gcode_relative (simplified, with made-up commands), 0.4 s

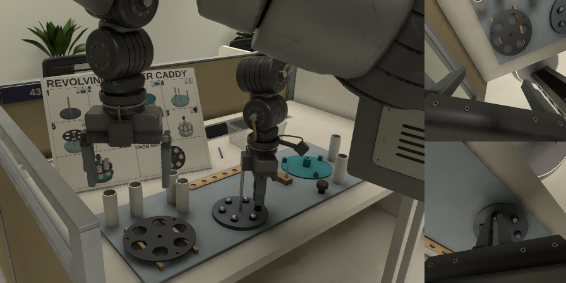R 418 -50 800, 0 0 -100, -76 65 0, 11. L 451 270 955, 0 0 -100, -71 -71 0, 110. Base. Camera -41 581 1268, 64 -66 -39, -71 -70 3

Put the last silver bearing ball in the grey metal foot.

T1 G91 G1 X11.6 Y-69.3 Z34.5 A4.2 B-5.4 C-7.1 S25.6
